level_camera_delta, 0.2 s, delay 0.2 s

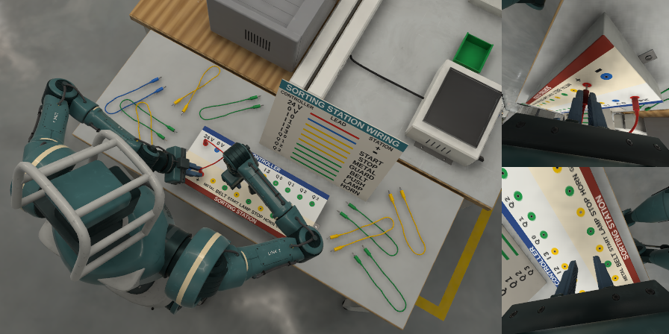R -15 1392 367, 7 99 -7, -72 0 -69, 30. L -164 1428 407, 65 76 1, -1 -1 100, 11. Base. Camera 1511, 1 96 28, 100 -1 0

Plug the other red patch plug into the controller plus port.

R500500500500500500500 L499503500500500500489 B500500500
